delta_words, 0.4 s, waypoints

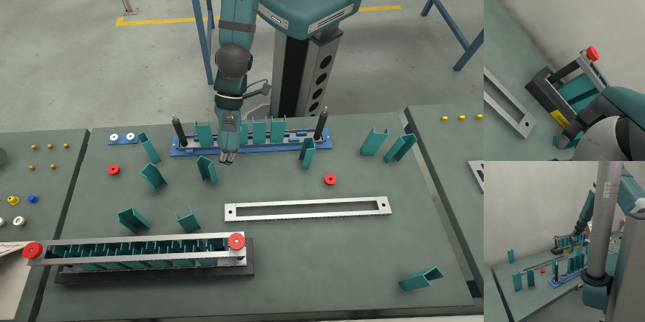R -62 610 374, -19 98 1, -5 1 -100, 7, tips 15 31 124, 16 63 125, 7 43 74. Base. Camera 773, -4 86 50, 100 4 0

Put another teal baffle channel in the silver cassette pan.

R left 95 near 136 ccw 3 tipleft 6 close 1t500500500m500500500 B500500500
